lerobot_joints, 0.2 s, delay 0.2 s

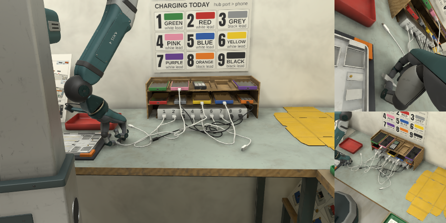R joints 58 85 133 -75 -10, 210 -220 817, -8 -6 -99, 64 -77 0, 2, tips 17 34 106, 19 58 107, 6 44 67. Torso joints 854. Base. Camera -644 -262 1178, 95 -14 -29, -15 -99 -3
{"j1.pos": 57.6, "j2.pos": 85.2, "j3.pos": 132.7, "j4.pos": -75.3, "j5.pos": -9.7, "grip.pos": 2, "thumb_x.pos": 17.4, "thumb_y.pos": 34.2, "thumb_z.pos": 105.6, "index_x.pos": 18.8, "index_y.pos": 58.4, "index_z.pos": 107.4, "middle_x.pos": 6.1, "middle_y.pos": 43.6, "middle_z.pos": 66.9, "t1.pos": 853.7, "forward.pos": 0.0, "left.pos": 0.0, "turn_left.pos": 0.0}

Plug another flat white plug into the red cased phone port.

{"j1.pos": 59.1, "j2.pos": 85.2, "j3.pos": 131.7, "j4.pos": -74.1, "j5.pos": 6.4, "grip.pos": 0, "thumb_x.pos": 18.5, "thumb_y.pos": 35.2, "thumb_z.pos": 105.6, "index_x.pos": 18.8, "index_y.pos": 56.4, "index_z.pos": 107.2, "middle_x.pos": 6.1, "middle_y.pos": 43.5, "middle_z.pos": 69.2, "t1.pos": 853.7, "forward.pos": 0.0, "left.pos": 0.0, "turn_left.pos": 0.0}
